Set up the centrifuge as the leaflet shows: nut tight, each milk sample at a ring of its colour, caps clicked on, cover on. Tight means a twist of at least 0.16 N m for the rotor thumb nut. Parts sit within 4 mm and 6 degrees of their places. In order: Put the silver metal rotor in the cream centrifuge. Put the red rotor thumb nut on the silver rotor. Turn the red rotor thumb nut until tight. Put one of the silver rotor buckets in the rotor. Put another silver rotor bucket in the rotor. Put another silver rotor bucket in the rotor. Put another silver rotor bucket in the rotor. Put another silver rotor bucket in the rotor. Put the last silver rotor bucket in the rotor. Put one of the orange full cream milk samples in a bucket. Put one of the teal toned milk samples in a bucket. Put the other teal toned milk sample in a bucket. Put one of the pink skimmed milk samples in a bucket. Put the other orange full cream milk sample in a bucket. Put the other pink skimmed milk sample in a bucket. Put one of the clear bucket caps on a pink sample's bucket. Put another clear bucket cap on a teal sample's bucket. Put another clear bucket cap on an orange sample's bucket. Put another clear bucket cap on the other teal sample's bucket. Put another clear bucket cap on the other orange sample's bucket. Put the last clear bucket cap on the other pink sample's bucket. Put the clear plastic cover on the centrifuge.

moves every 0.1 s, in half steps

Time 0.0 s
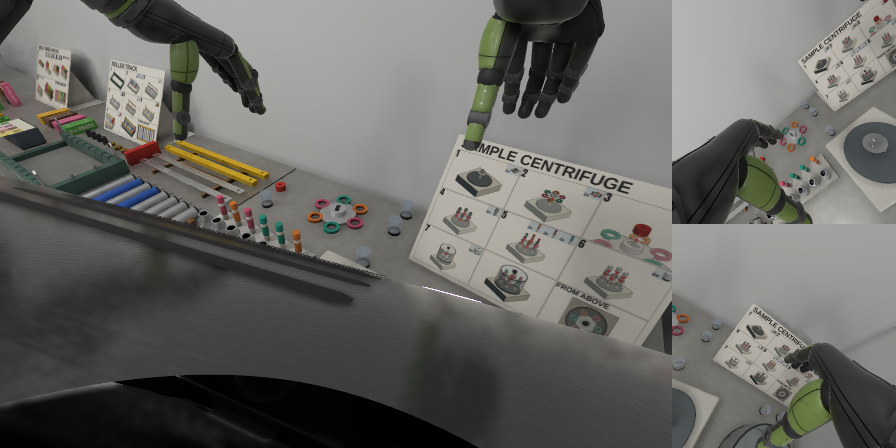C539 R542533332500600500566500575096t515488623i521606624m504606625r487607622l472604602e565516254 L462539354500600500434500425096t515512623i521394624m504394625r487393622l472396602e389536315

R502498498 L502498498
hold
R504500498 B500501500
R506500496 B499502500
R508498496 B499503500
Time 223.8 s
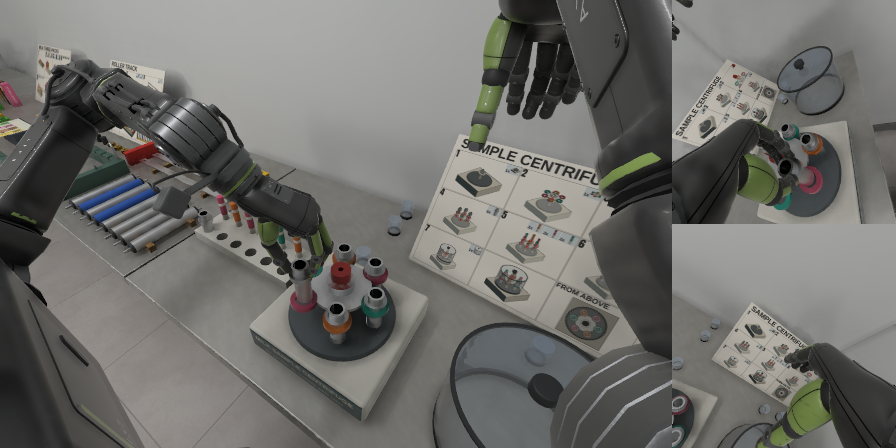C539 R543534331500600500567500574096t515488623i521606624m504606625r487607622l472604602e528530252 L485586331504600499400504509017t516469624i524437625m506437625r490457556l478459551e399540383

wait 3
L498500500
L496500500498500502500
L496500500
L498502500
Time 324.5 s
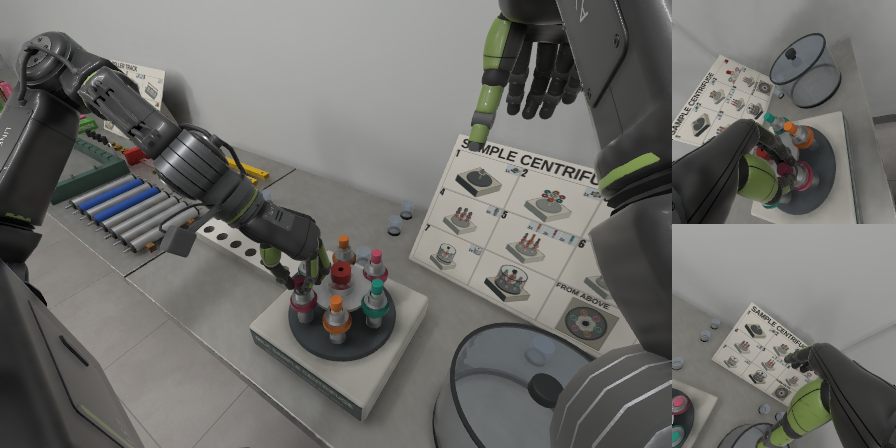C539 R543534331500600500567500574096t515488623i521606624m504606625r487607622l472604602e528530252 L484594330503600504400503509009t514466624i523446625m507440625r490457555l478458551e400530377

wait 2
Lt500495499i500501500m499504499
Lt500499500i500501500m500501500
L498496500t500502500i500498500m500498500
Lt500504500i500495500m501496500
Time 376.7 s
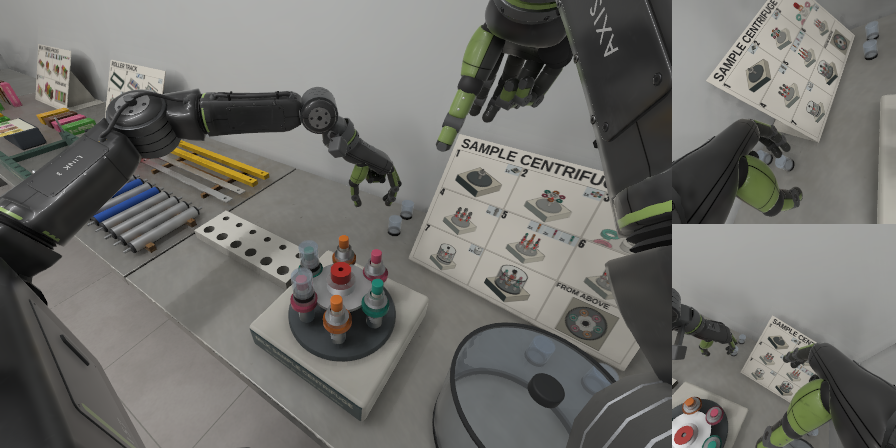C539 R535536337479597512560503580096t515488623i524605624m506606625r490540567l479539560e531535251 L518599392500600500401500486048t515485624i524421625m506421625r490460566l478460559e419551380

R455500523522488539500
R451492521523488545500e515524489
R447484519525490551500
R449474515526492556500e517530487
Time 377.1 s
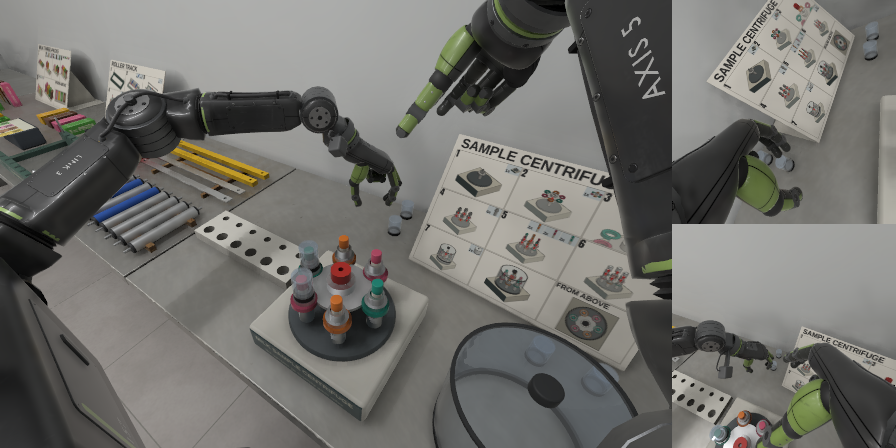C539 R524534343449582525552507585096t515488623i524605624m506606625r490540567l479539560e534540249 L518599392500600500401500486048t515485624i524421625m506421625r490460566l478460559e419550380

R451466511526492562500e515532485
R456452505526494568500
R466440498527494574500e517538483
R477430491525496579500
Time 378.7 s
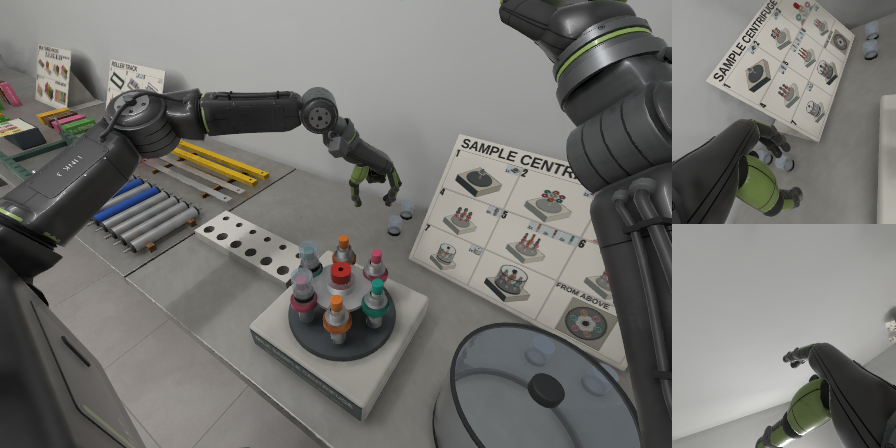C539 R556492343506407535487534593096t515488623i524605624m506606625r490540567l479539560e542565239 L518599392500600500401500486048t515485624i524421625m506421625r490460566l478461559e419550380

R592598534475494604500e502518502
R587614539471494610500e503516512
R575630541471490616500
R559636538474490624500
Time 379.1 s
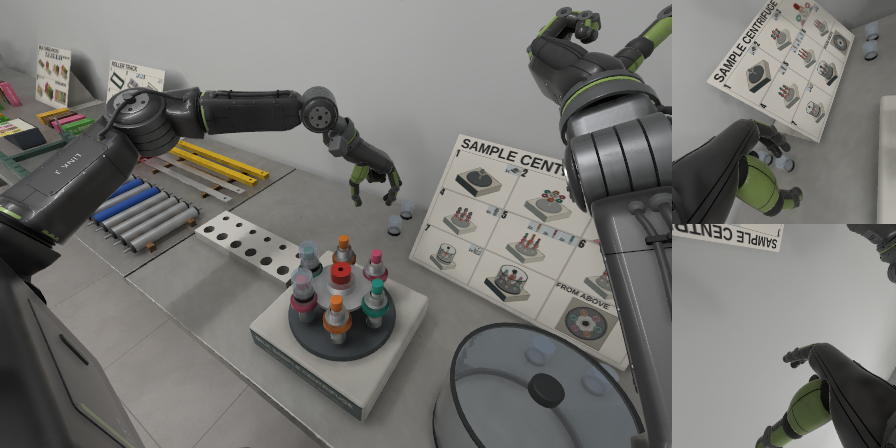C539 R578518352566447553455528584096t515488623i524605624m506606625r490540567l479539560e543568240 L518599392500600500401500486048t515485624i524421625m506421625r490460566l478460559e419550380

R534642536474492628500
R506634528474494626500
R483626517470496622500
R470610504467498610500
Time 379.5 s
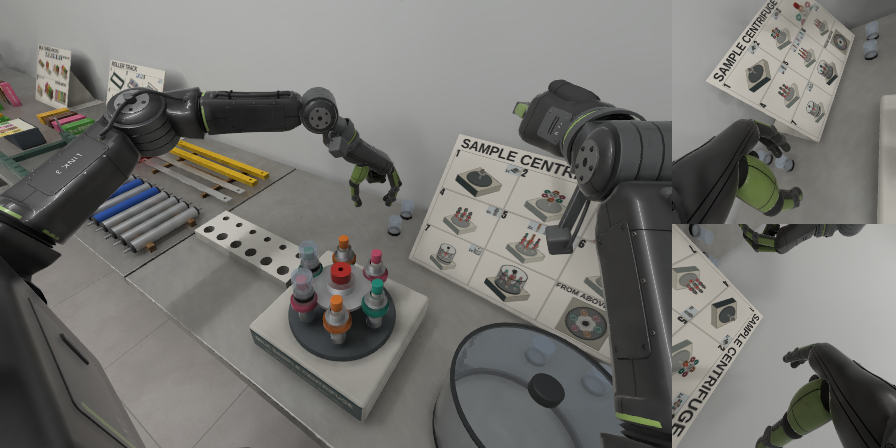C539 R582551358574531559440493580096t515488623i524605624m506606625r490540567l479539560e543569247 L518599392500600500401500486048t515485624i524421625m506421625r490460566l478461559e418550380

R471588488464502592500e494482532
R482566469461506575500
R493542452460508559500e491460519
R500524442461510545500
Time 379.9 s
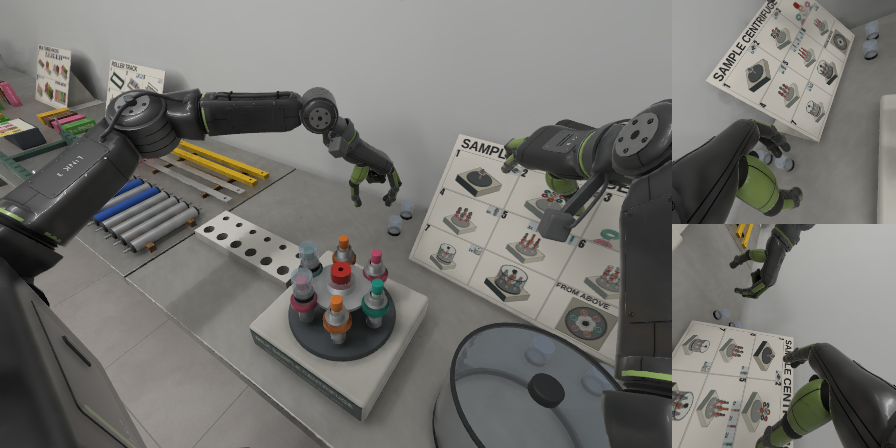C539 R577569352543581541451483585096t515488623i524605624m506606625r490540567l479539560e541564252 L518599392500600500401500486048t515485624i524421625m506421625r490460566l478460559e418550380

R506508433464510536500e491454511
R504498434468510534500
R500486436474510530500e489458509
R496482438478510525500
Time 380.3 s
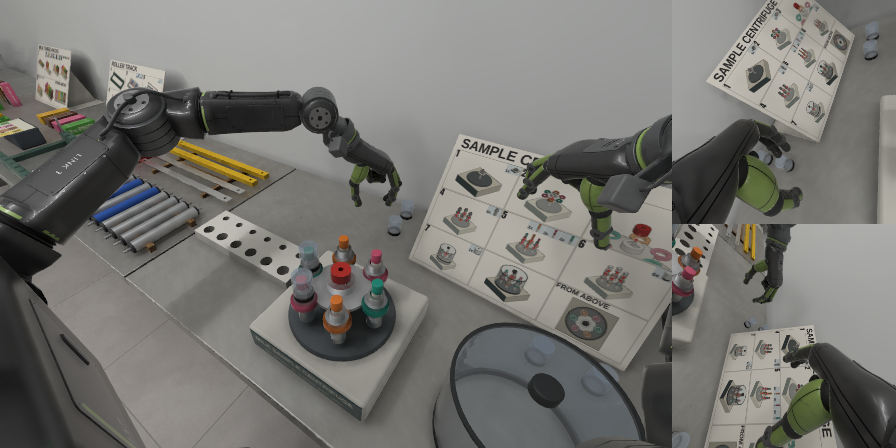C539 R578570339524595520459491591096t515488623i524605624m506606625r490540567l479539560e540555253 L518599392500600500401500486048t515485624i524421625m506421625r490460566l478460559e418550380

R494476442481508523500e488466507
R493476448483506521500
R493476454487506517500
R492478462489506513500e490478507
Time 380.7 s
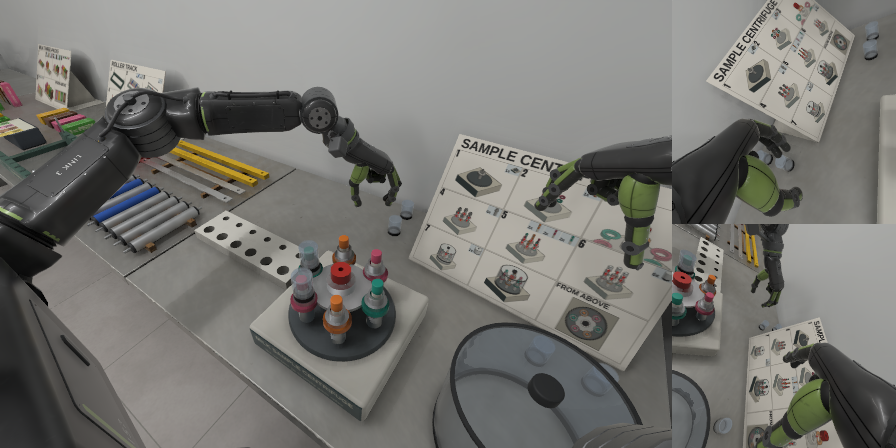C539 R577566325507600505466497594096t515488623i524605624m506606625r490540567l479539560e538550253 L518599392500600500401500486048t515485624i524421625m506421625r490460566l478460559e418550380

R492480468491504511500
R490482477495502508500
R493486484496502506500
hold
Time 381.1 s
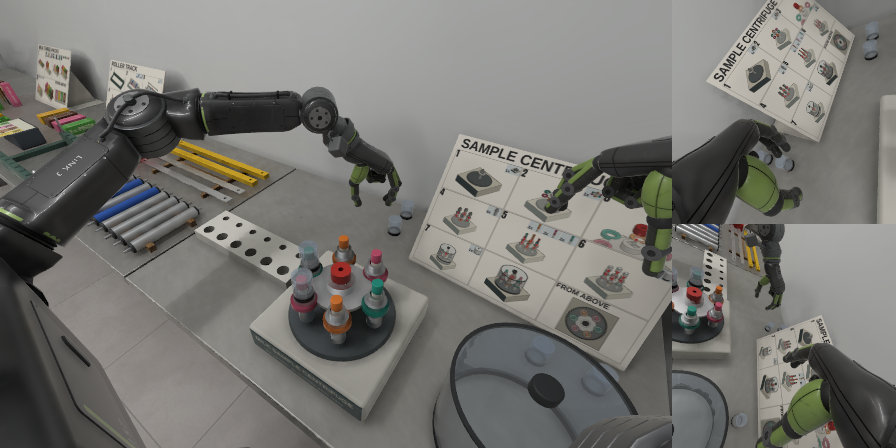C539 R576563320501600501468499595096t515488623i524605624m506606625r490540567l479539560e536547253 L518599392500600500401500486048t515485624i524421625m506421625r490460566l478460559e419550380

R496496496
hold
hold
R496498500
hold
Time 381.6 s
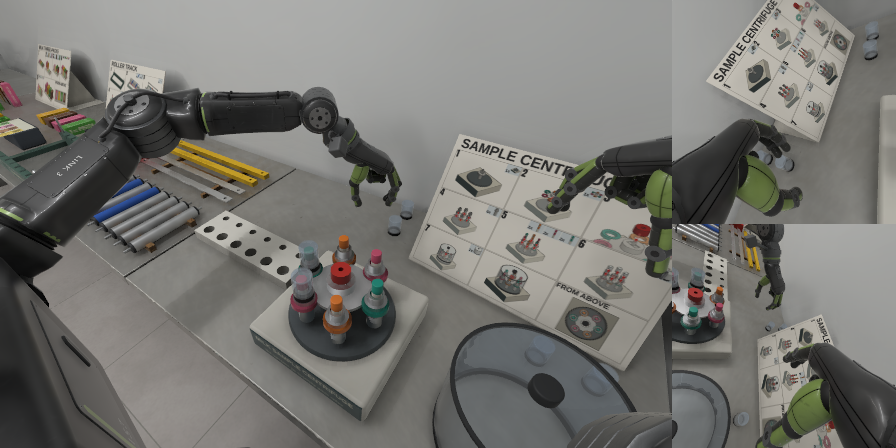C539 R576562319500600500469500595096t515488623i524605624m506606625r490540567l479539560e536547253 L518599392500600500401500486048t515485624i524421625m506421625r490460566l478460559e419550380

R494498500
R492496501
hold
hold
hold
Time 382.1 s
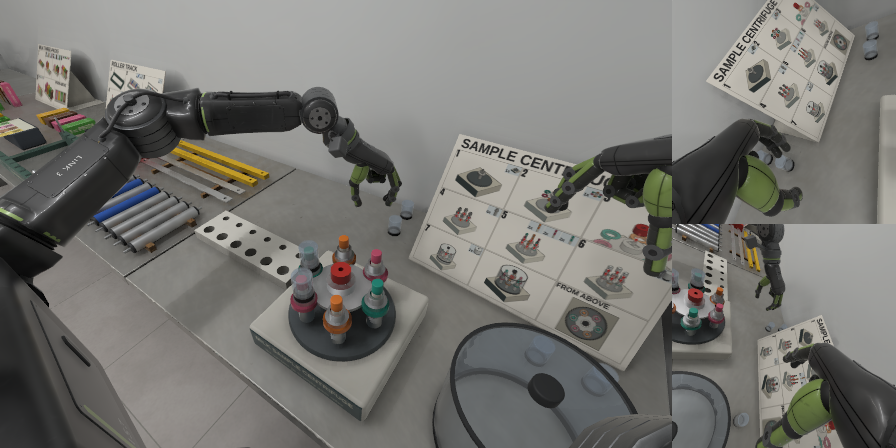C539 R575562320500600500469500595096t515488623i524605624m506606625r490540567l479539560e536547253 L518599392500600500401500486048t515485624i524421625m506421625r490460566l478460559e419550380

R498508502500498500500t500506501i500491501m500493500
R502518504t500512501i500485501m500488500
R508528503500496500500t500513501i500486500m500488500
R512536503500494500500t500513500i500489500m500488500
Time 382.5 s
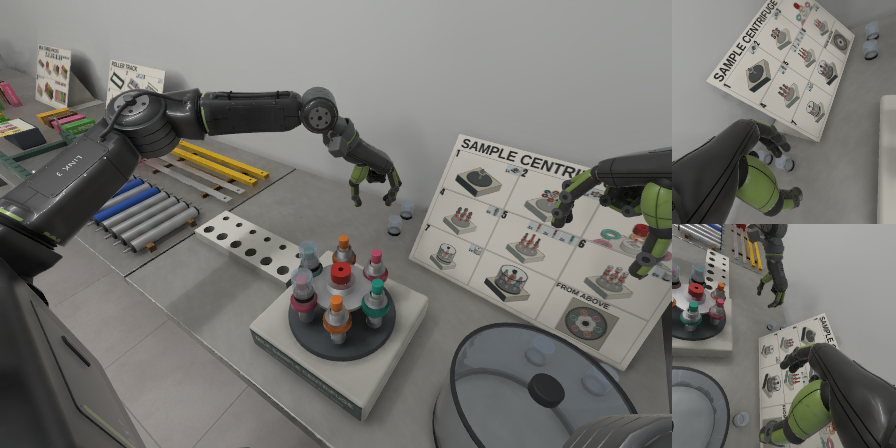C539 R577567320500600500466500594077t515500624i524590625m506594625r490540567l479539560e537548254 L518599392500600500401500486048t515485624i524421625m506421625r490460566l478461559e419550380

R516548507500492500500t500512500i500488500m500488500
R519556509500490500500t500513500i500489500m500488500
R521568513500490500500t500506500i500495500m500490500
R523576513500490498500t500504500i500497500m500495500
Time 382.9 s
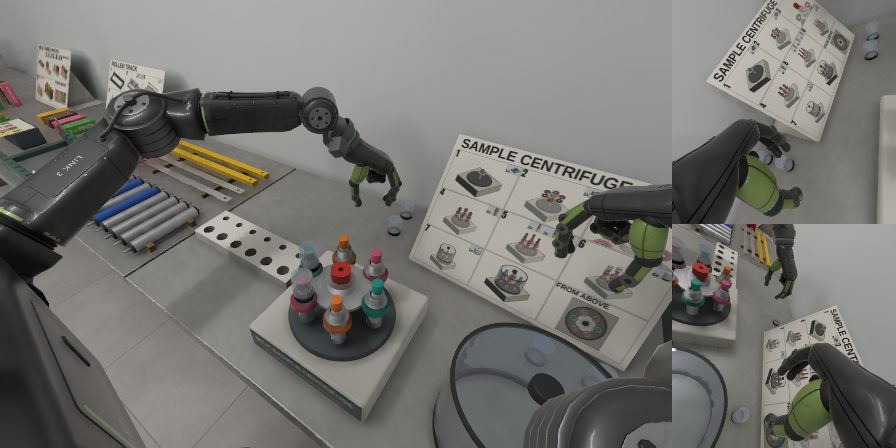C539 R582581323499600500460500592053t515512624i524579625m506580625r490540567l479539560e537554260 L518599392500600500401500486048t515485624i524421625m506421625r490460566l478460559e419550380

R521584511500490498500t500499500i500499500m501500500
R516588505500492500500t500506500i500495500m500498500r500500499l500501499
R506590502t500503500i500499500e513542491
R498586500t500507499i500497499m500495499
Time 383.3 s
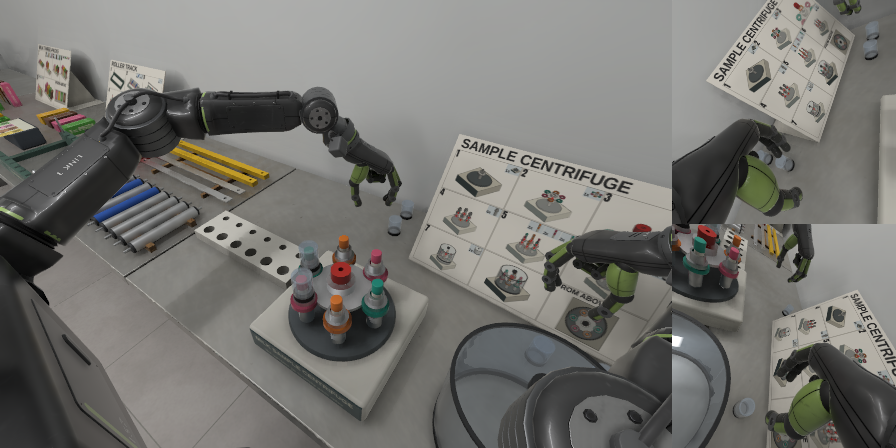C539 R586600324499600500456500590046t515516624i524576625m506578625r490540566l479539559e538563265 L518599392500600500401500486048t515485624i524421625m506421625r490460566l478460559e418550380

R494578496t500499500i500502500m500499500
R494568498t500499500m500501500
R494556500
R494548502
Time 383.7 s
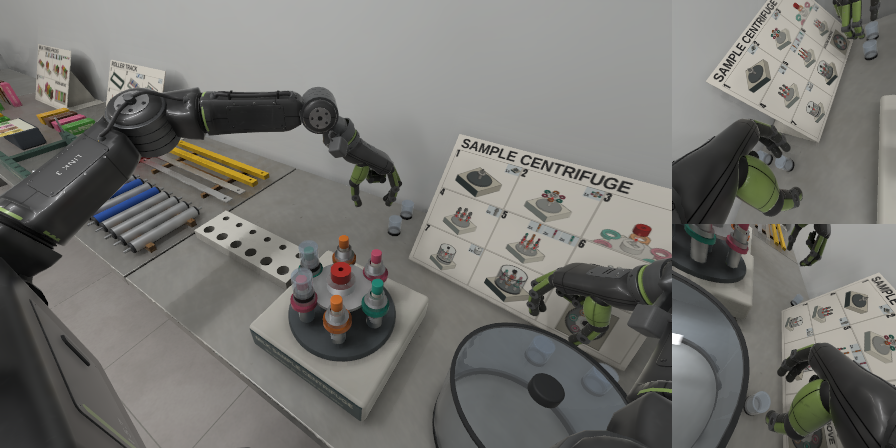C539 R585613324499600500456500590047t515516624i524578625m506578625r490540566l479540559e541571258 L518599392500600500401500486048t515485624i524421625m506421625r490460566l478460559e418550380

R496540500
R496534498
R496524496
R496516496
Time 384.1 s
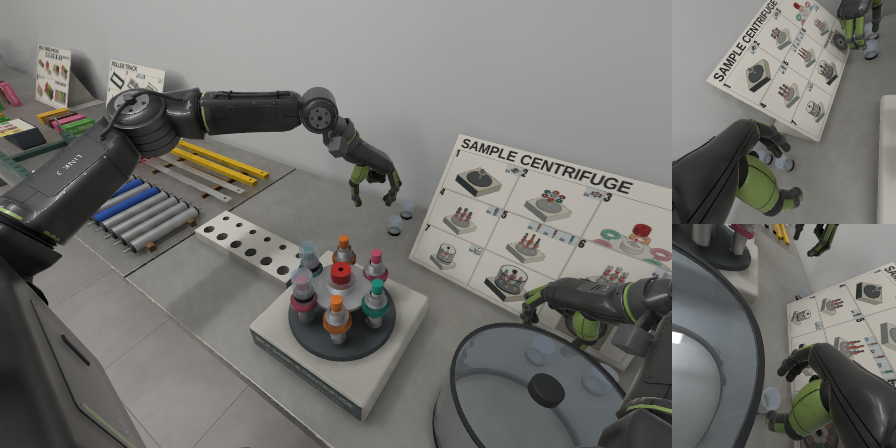C539 R585622324499600500456500590047t515516624i524578625m506578625r490540566l479540559e542575257 L518599392500600500401500486048t515485624i524421625m506421625r490460566l478460559e418550380

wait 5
R496496498
hold
hold
hold
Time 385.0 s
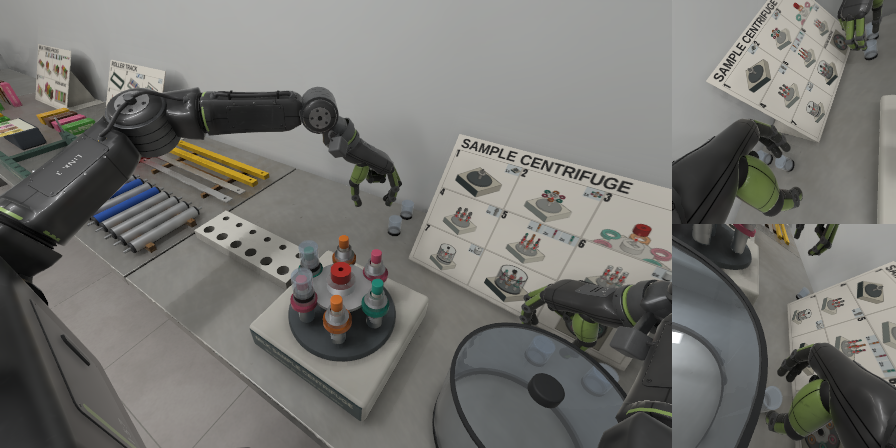C539 R585622324499600500456500590047t515516624i524578625m506578625r490540566l479540559e542575256 L518599392500600500401500486048t515485624i524421625m506421625r490460566l478460559e418550380

R494504498
R492512499
R492518499
R494520498
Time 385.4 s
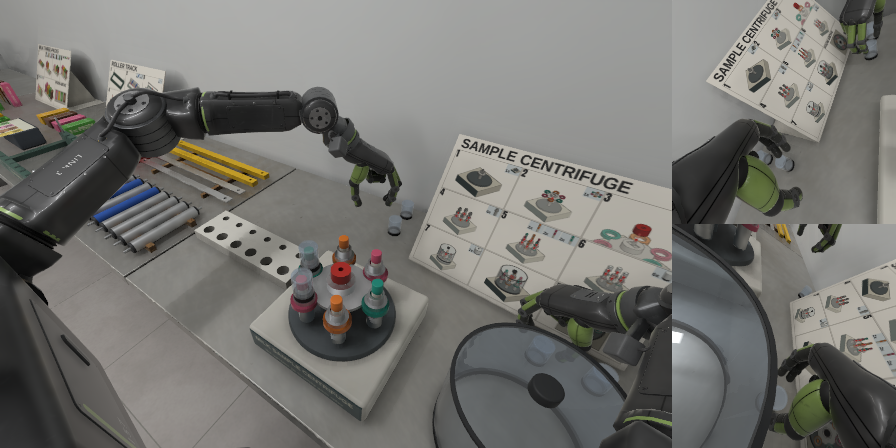C539 R585625324499600500456500590047t515516624i524578625m506578625r490540566l479540559e542577255 L518599392500600500401500486048t515485624i524421625m506421625r490460566l478460559e418550380

R496518500
R496516500
R496512500
R496508498
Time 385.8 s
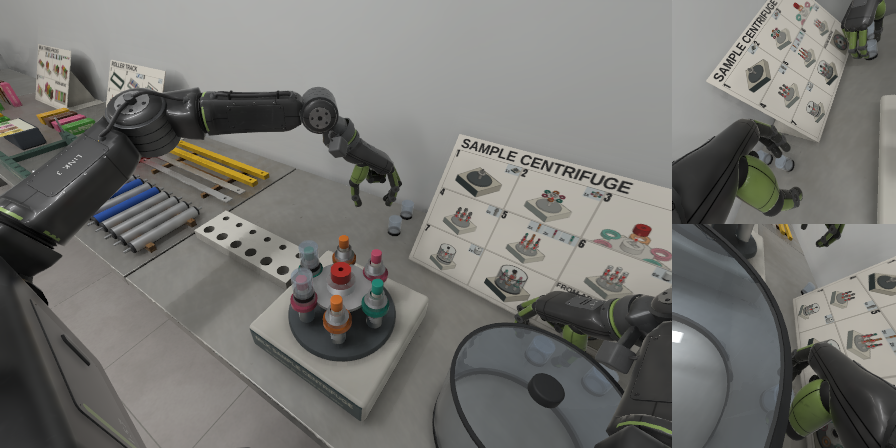C539 R585629324499600500456500590047t515516624i524578625m506578625r490540566l479540559e542579255 L518599392500600500401500486048t515485624i524421625m506421625r490460566l478460559e418550380

hold
R496500500
R496498500
hold
Rt500505500i500495500m500495500
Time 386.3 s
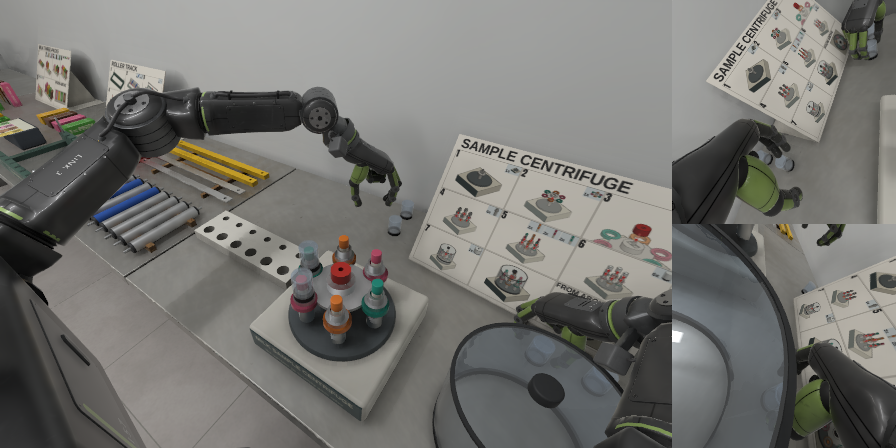C539 R584630324499600500456500590047t515516624i524578625m506578625r490540566l479540559e542579255 L518599392500600500401500486048t515485624i524421625m506421625r490460566l478461559e418550380

hold
Ri500495500m500495500
Rt500504500i500495500m500495500
Rt500504500i500495500m500495500
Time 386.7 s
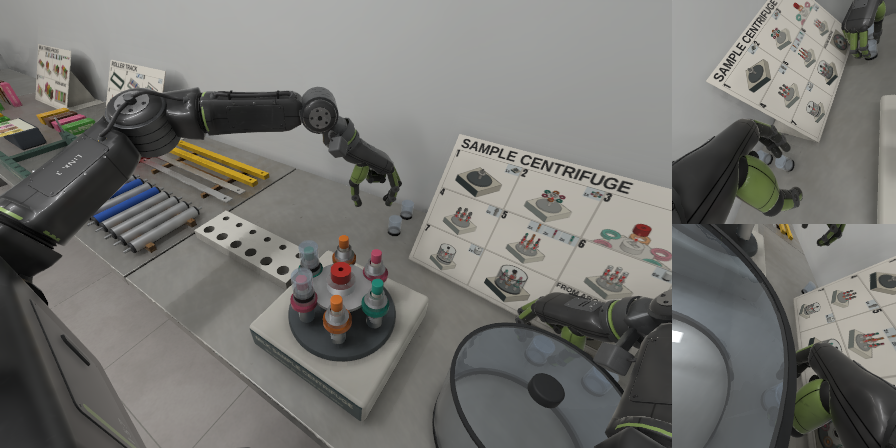C539 R584630324499600500456500590035t515521624i524571625m506571625r490540566l479540559e542579255 L518599392500600500401500486048t515485624i524421625m506421625r490460566l478460559e418550380

Ri500495500m500495500
Rt500504500i500495500m500495500
Rt500504500i500495500m500495500
Rt500504500i500495500m500498500
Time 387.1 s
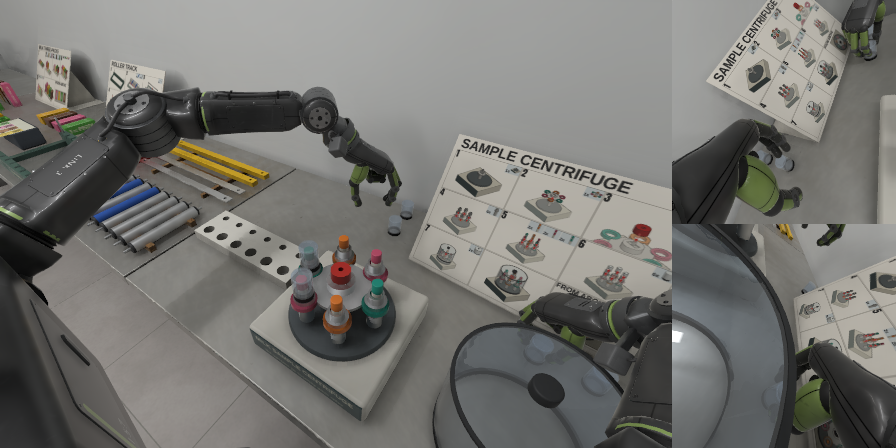C539 R584630324499600500456500590027t515524624i524566625m506567626r490540566l479540559e542579255 L518599392500600500401500486048t515485624i524421625m506421625r490460566l478460559e418550380

Rt500499500i500495500m500501500
Rt500502499i500499499m500498499
Rt501514496i499494498m500492497r500501499l500500499
Rt502525493i498491497m500488496r500500497l500500497
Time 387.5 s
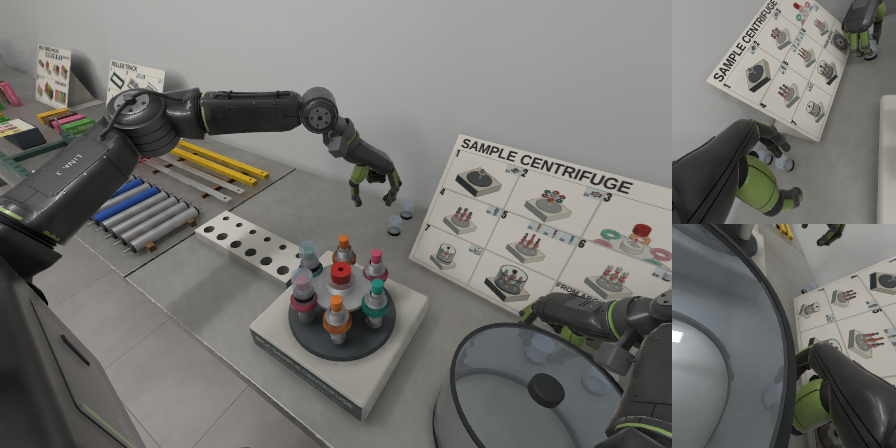C539 R585630324499600500456500590024t515525624i524563625m506566625r490540565l479540559e542579255 L518599392500600500401500486048t515485624i524421625m506421625r490460566l478460559e418550380

Rt502521494m500490496
Rt502523494i498490497m500489496r500500497
R496494500t502523493i498489496m499488495r500500497l501501498
R496486498t502524492m499487495l501501498
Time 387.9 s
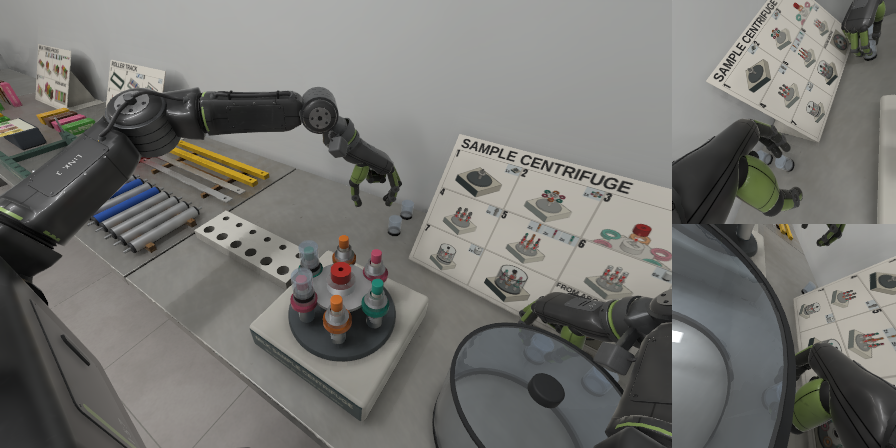C539 R584630324499600500456500590023t516527624i524563625m506566625r490540562l479540556e542579255 L518599392500600500401500486048t515485624i524421625m506421625r490460566l478460559e418550380

R496476498i498488496r500500497l501501498
R498462498t502525492l500500498e500478504
R496452500r500501497l500500498
R496440498t502526491m500486495l500500498
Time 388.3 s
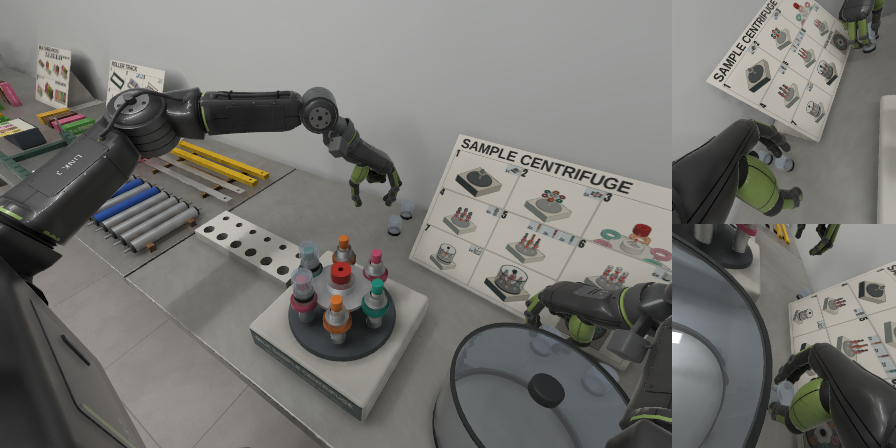C539 R585622324499600500456500590023t516527624i523563625m505566625r490540558l479541553e542575255 L518599392500600500401500486048t515485624i524421625m506421625r490460566l478460559e418550380

R496432498i498487496r500501498l500501498
R496418498t502527490m500486494r500501499
R496410500t502528490m500485494
R496402500i498486495r499501499
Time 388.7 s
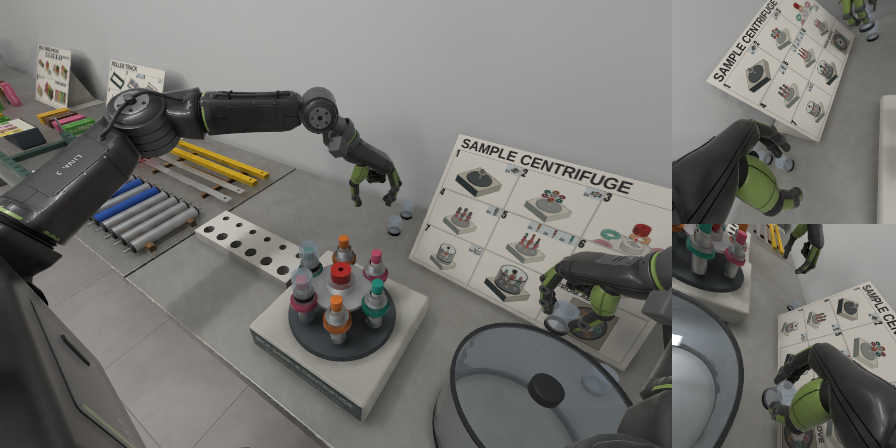C539 R585607323500600500456500590022t516527624i523563625m506566625r490541557l478541551e541568257 L518599392500600500401500486048t515485624i524421625m506421625r490460566l478460559e418550380

R494400500
R488400499t502529489m500484493r500501499
R480404499t503531488i498485494r500501499
R468432498e497466482
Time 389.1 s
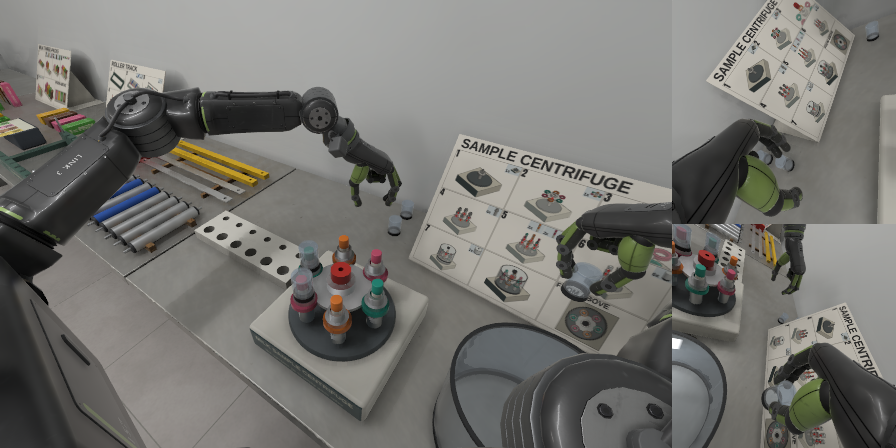C539 R583584324500600500456499590022t515527624i524562625m507566625r490542556l478542551e537557265 L518599392500600500401500486048t515485624i524421625m506421625r490460566l478460559e418550380

R458462497502500498500i498486495
R453480493
R454480495
R440482500502502502500
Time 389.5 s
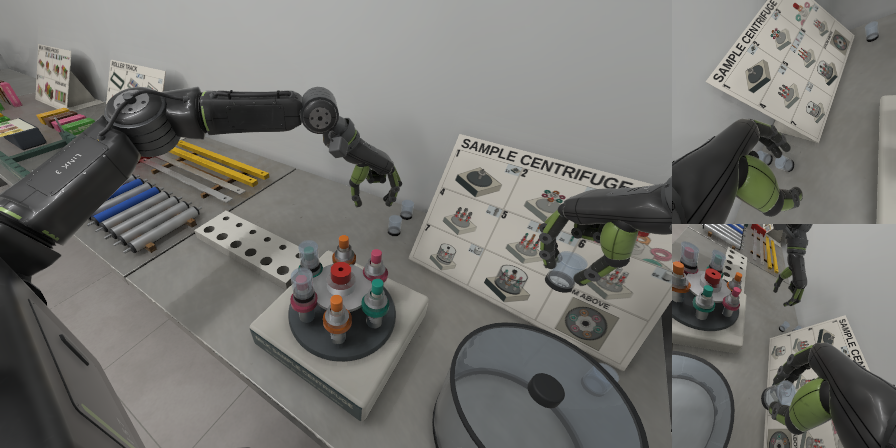C539 R573579323501600501456499590022t515527624i525562625m507566625r490543556l478542551e540556251 L518599392500600500401500486048t515485624i524421625m506421625r490460566l478460559e418550380

R420490499504502502500
R406496496506500500500e503508428
R399496494506500500500
R393498495
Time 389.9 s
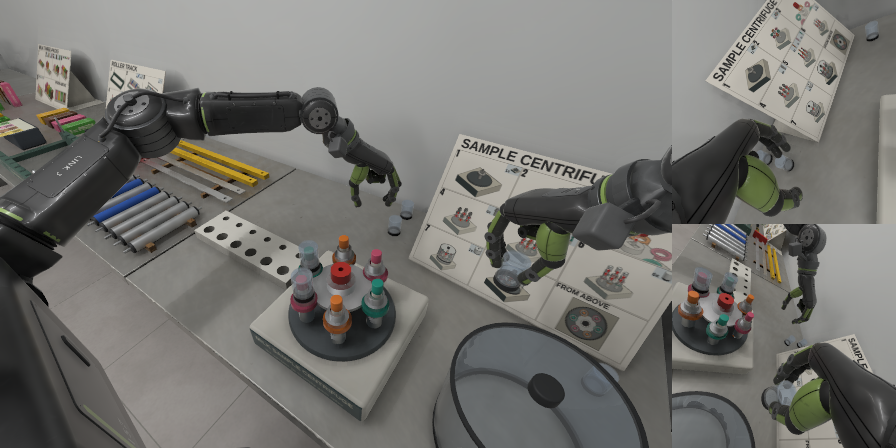C539 R554578322501600504456496590022t515527624i525562625m507566625r490543556l478542551e541557237 L518599392500600500401500486048t515485624i524421625m506421625r490460566l478460559e418550380

R391500495506500502500
R392502497506500502500
R392502497506502500500t504531488m498483492e496498468
R394500497504502500500
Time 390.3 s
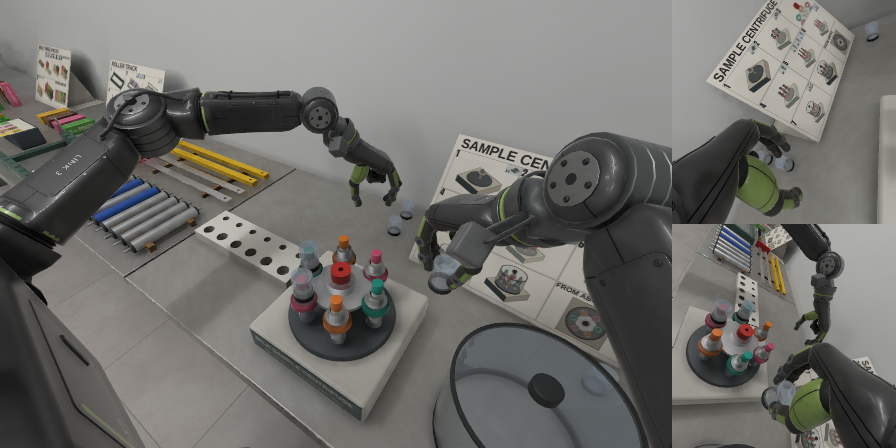C539 R531579322502600508457493590022t516527624i525562625m506566625r490543556l478542551e540558228 L518599392500600500401500486048t515485624i524421625m506421625r490460566l478460559e419550380

R393500495504500502500
R397500494504500502500
R406498496506500500500
R416496497e496484500
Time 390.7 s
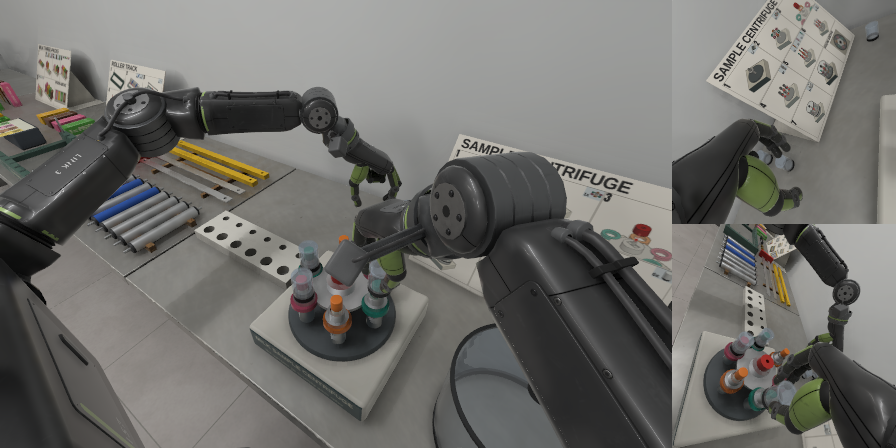C539 R510579321502599512457490590022t516527624i525562625m505565625r490543556l478542551e539557225 L518599392500600500401500486048t515485624i524421625m506421625r490460566l478460559e419550380

R426496497504500500500
R438498498
R450504497502500502500
R466510498
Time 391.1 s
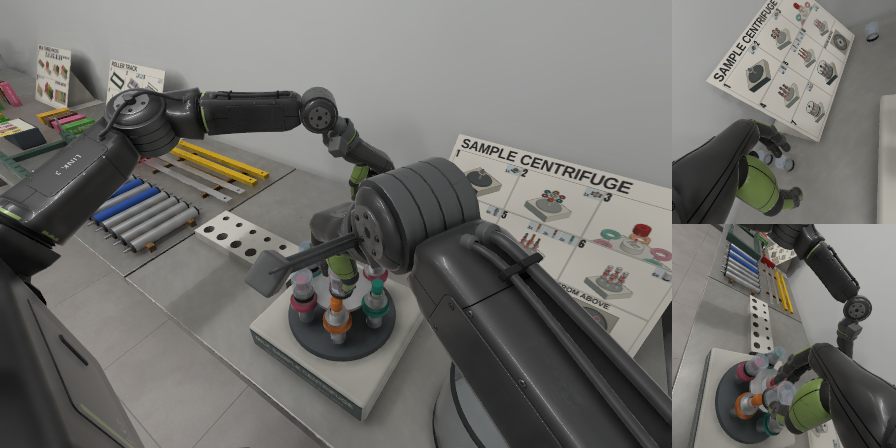C539 R498580321501599513458488590022t516527624i525562625m505565625r490543556l478542551e539554226 L518599392500600500401500486048t515485624i524421625m506421625r490460566l478460559e419550380

R482514499
R492512501
R496506498
R498500498
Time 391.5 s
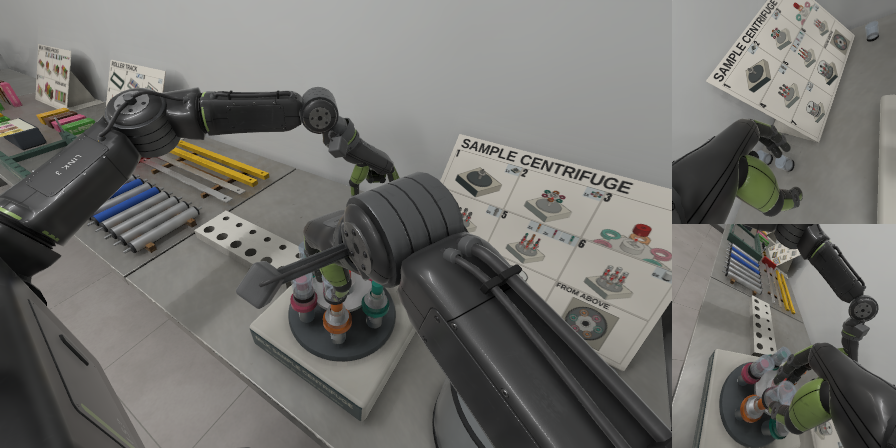C539 R497582320501599513458488590022t516527624i525562625m505565625r490543556l478542551e539555226 L518599392500600500401500486048t515485624i524421625m506421625r490460566l478460559e419550380

hold
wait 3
R498500500
hold
R498498500t502531488i497486495m500484493
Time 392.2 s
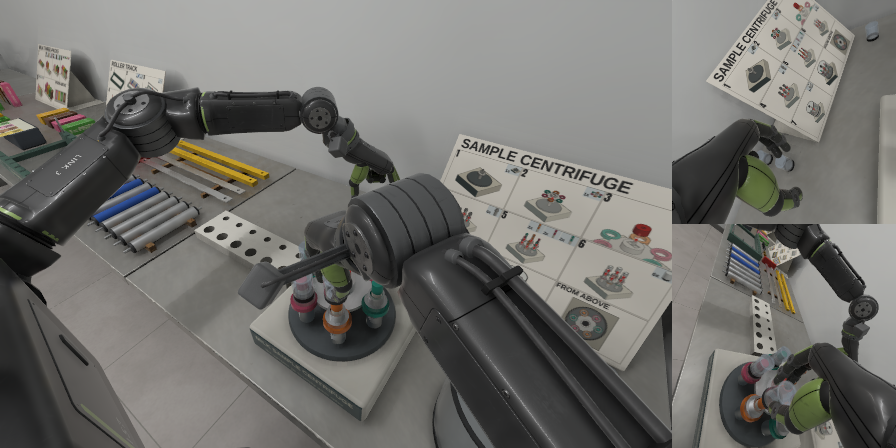C539 R497583321501599513458488590022t516527624i525562625m505565625r490543556l478542551e539555226 L518599392500600500401500486048t515485624i524421625m506421625r490460566l478461559e419550380

hold
hold
R496500498502500498500
R496502498504500498500
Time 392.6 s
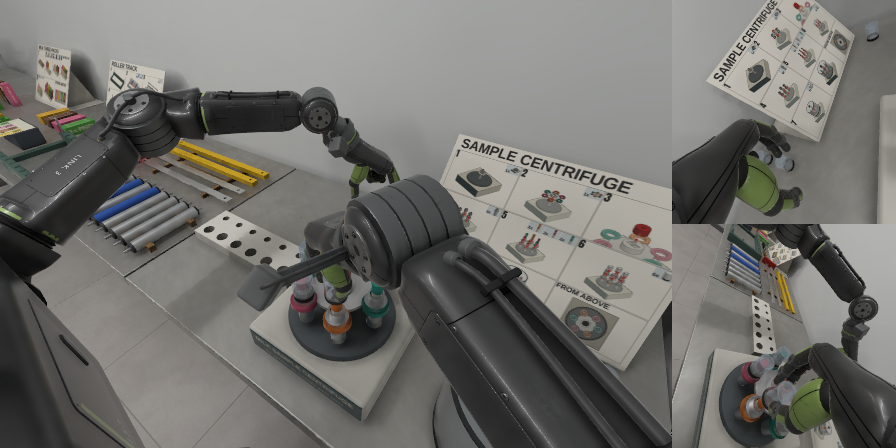C539 R497583321501599514458488590022t516527624i524562625m506566625r490543556l478542551e539555226 L518599392500600500401500486048t515485624i524421625m506421625r490460566l478461559e419550380

R498502496506500498500
R498504496506500498500
R496508496
R496514498
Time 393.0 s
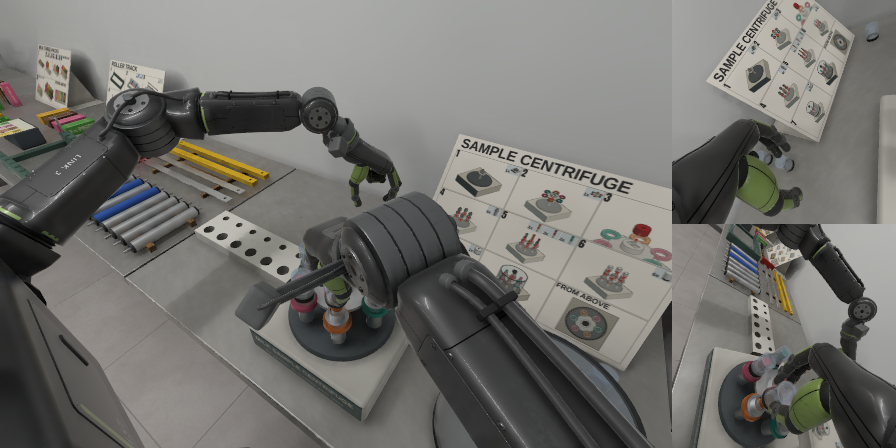C539 R497584320503598517458485589022t516527624i524562625m506566625r490543556l478542551e539556224 L518599392500600500401500486048t515485624i524421625m506421625r490460566l478460559e419550380

R498516500500500498500
R496516500
R496516498
R498514498
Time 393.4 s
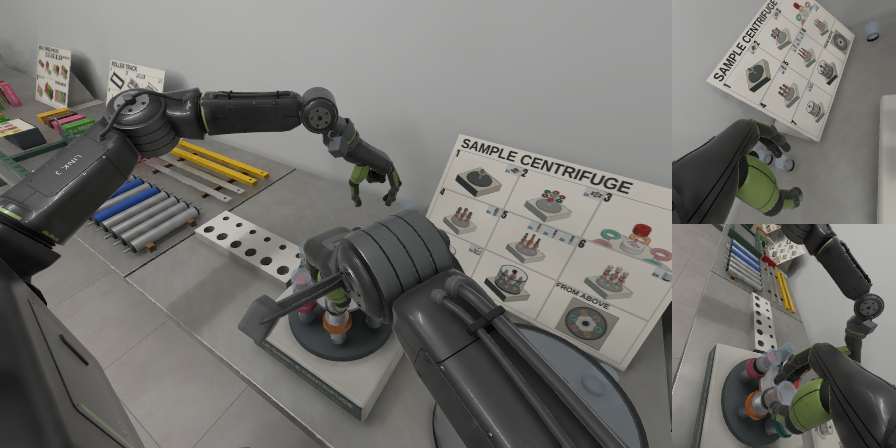C539 R497588320503598517457486589022t516527624i524562625m506566625r490543556l478542551e539558224 L518599392500600500401500486048t515485624i524421625m506421625r490460566l478460559e419550380

R498510498
R498508498
hold
hold
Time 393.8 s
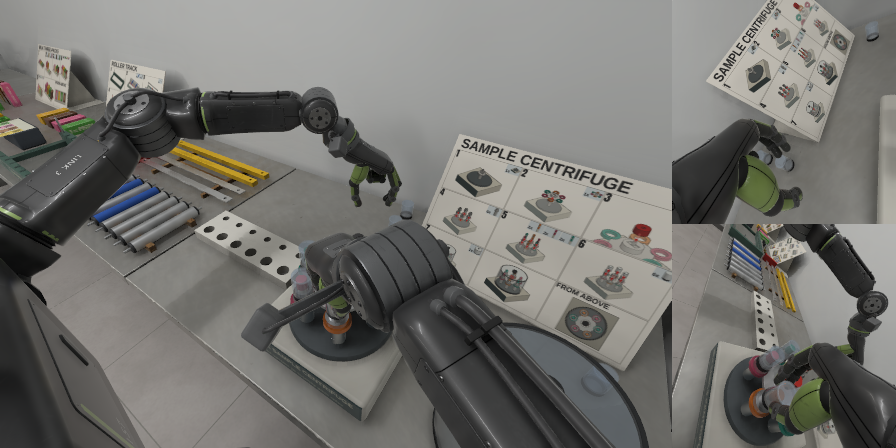C539 R497590320503598517457486589022t516527624i524562625m506566625r490543556l478542551e539559223 L518599392500600500401500486048t515485624i524421625m506421625r490460566l478461559e419550380

hold
R498498502
R496500502
R496500502
R496500502498500500500
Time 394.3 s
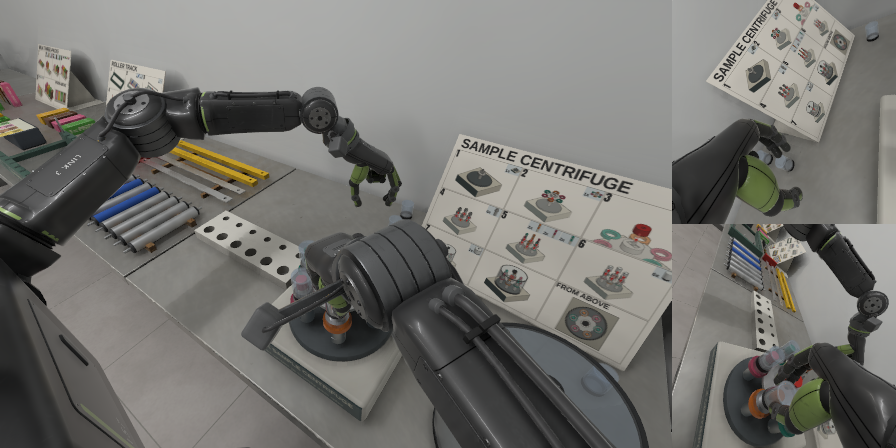C539 R497590320503598517457486589022t516527624i524562625m506566625r490543556l478542551e539559224 L518599392500600500401500486048t515485624i524421625m506421625r490460566l478460559e419550380

R498500504496500500500
R498500504496500500500
R498502504494500500500
R498502502492500503500e499490510
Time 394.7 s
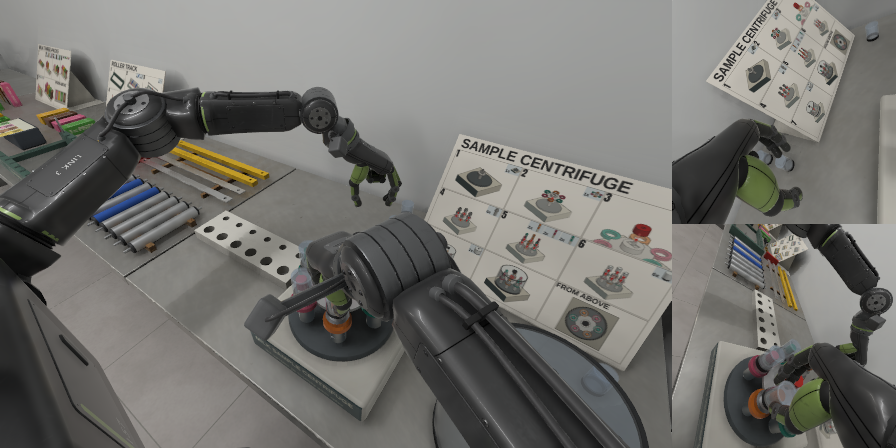C539 R497591321503599514457489590022t516527624i524562625m506566625r490543556l478542551e540558226 L518599392500600500401500486048t515485624i524421625m506421625r490460566l478460559e419550380

R498502502492500503500
R498500504492500501500
R498500504492500501500
R498500502492500501500
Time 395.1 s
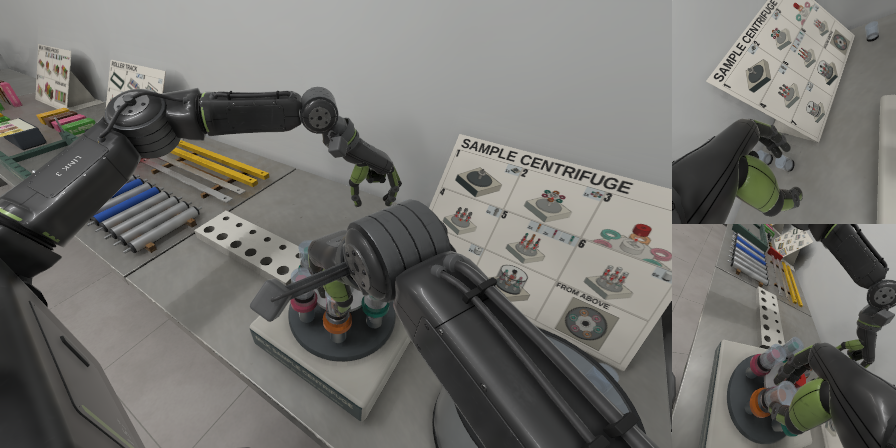C539 R498592321501600508458493590022t516527624i524562625m506566625r490543556l478542551e540556229 L518599392500600500401500486048t515485624i524421625m506421625r490460566l478461559e419550380

R498502502494500500500t501531488
R496500502496500500500
R496500500
hold
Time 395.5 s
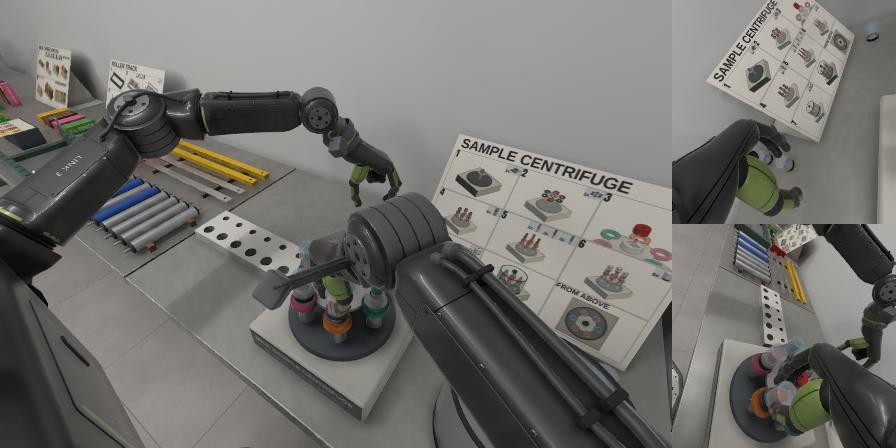C539 R498592322501600504458496591022t515527624i524562625m506566625r490543556l478542551e540556230 L518599392500600500401500486048t515485624i524421625m506421625r490460566l478460559e419550380

hold
R498502498
R498506498
R496506498
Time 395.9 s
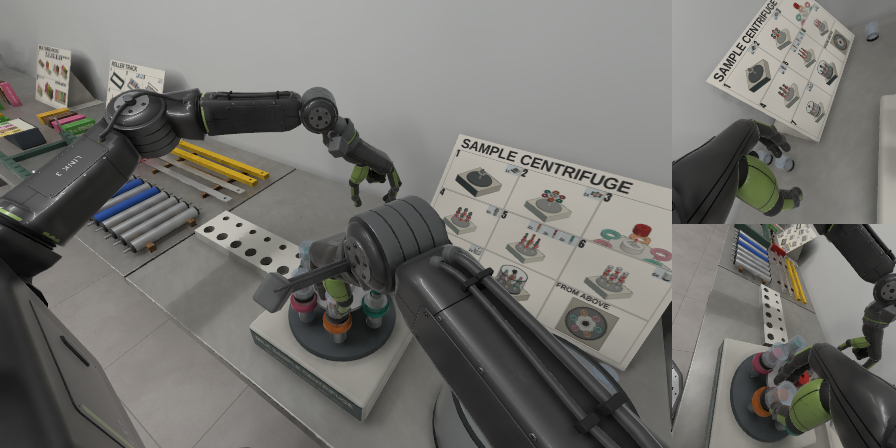C539 R498593321501600504458496591022t515527624i524562625m506566625r490543556l478542551e540556230 L518599392500600500401500486048t515485624i524421625m506421625r490460566l478460559e419550380

R496504498
R498504498
R498504500
R498506500498500500500
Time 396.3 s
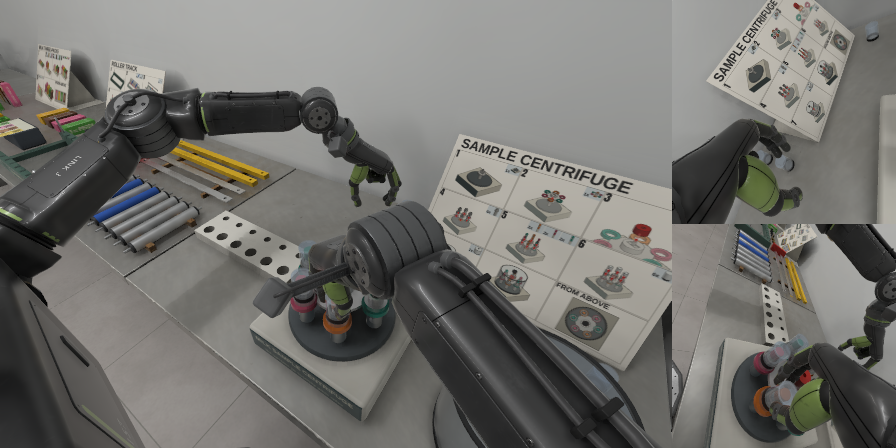C539 R497594321501600505458496591022t514527624i524562625m506566625r490543556l478542551e540556230 L518599392500600500401500486048t515485624i524421625m506421625r490460566l478460559e419550380

R498508500
R498508498t504530488
R498510498
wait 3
R498506498
R498502498
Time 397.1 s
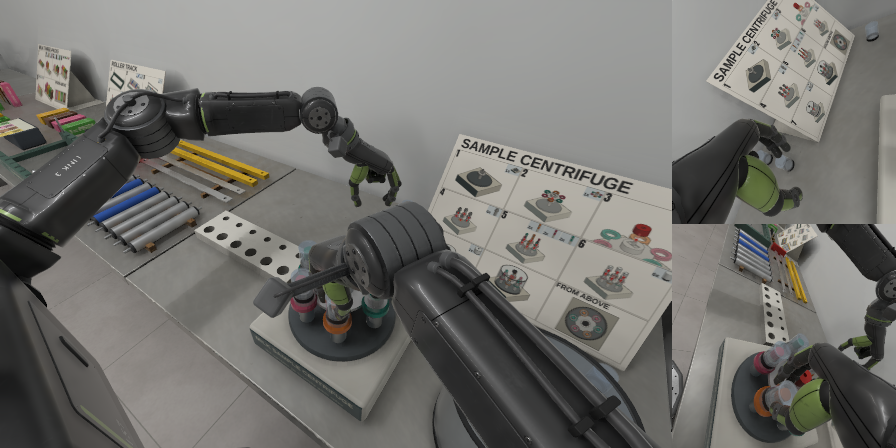C539 R497594321501600504458496591022t514527624i524562625m506566625r490543556l478542551e540557230 L518599392500600500401500486048t515485624i524421625m506421625r490460566l478460559e419551380

R498498498
R498494496
R498492496
R498490498
